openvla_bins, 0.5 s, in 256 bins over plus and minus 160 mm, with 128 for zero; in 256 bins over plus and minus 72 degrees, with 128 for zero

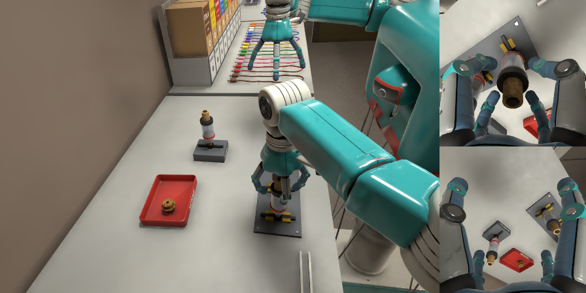R 159 -230 749, 10 77 63, -16 63 -76, 126, tips 0 -73 123, 72 0 123, 0 72 123, -72 0 123. L 132 91 580, 11 77 63, 4 63 -78, 56, tips 0 34 123, 34 0 123, 0 -35 123, -34 0 123. Base. Camera 564, -10 -77 -63

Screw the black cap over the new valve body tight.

128 128 128 128 128 128 255 128 128 128 128 128 128 128 128 128 128 128 128 128 128 128 128 128 128 44 128 117 127 116 128 126 128 139 126 140 128 126 128 128 128
